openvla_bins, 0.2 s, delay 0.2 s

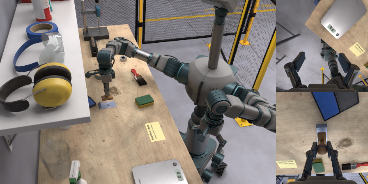R -172 -5 1438, -3 77 64, -24 -63 74, 28. L 266 202 1025, -2 77 64, -79 -40 46, 96. Camera 1025, 2 -77 -64

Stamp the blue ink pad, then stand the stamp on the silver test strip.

128 131 130 128 128 128 52 128 128 128 128 128 128 255
